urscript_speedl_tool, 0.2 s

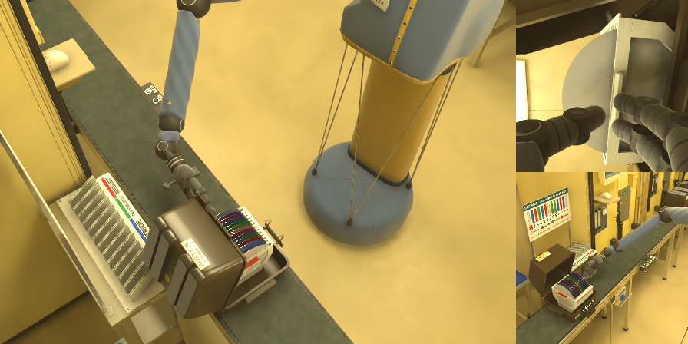R -139 1642 929, 58 15 -80, -10 99 12, 7, tips 0 -8 173, 15 21 179, -15 22 179. Base. Camera 1811, 1 84 55, 100 -2 0

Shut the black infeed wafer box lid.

speedl(in_tool([0.000, -0.040, -0.085, 0.00, 0.00, 0.00]), a=5)
rq_move(231)
set_thumb([0.000, -0.037, 0.011])
set_index([0.000, 0.000, 0.000])
set_middle([0.000, -0.005, -0.002])
set_base([0.000, 0.000, 0.00])
